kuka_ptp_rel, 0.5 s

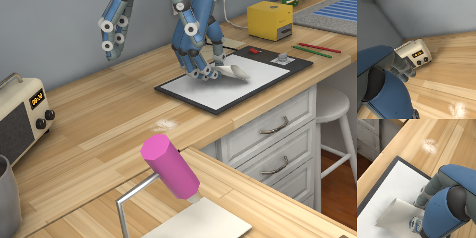R joints 122 28 31 92 -56 -41 -8, 677 -287 817, -32 -33 -89, 63 63 -46, 0, tips 28 66 195, 37 90 198, 8 91 198, -22 89 194. L joints 129 8 49 90 91 49 -99, 793 -1 1012, 0 0 -100, -100 0 0, 154, tips 27 17 196, 37 -167 198, 7 -168 200, -22 -169 194. Torso joints 209. Camera 619 1021 1368, 13 -87 -47, -99 -8 -11

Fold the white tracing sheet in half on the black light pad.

R: PTP_REL {A1 0.45, A2 3.34, A3 -0.72, A4 3.30, A5 -2.02, A6 7.37, A7 -0.16}
R: GRIP(0.5)
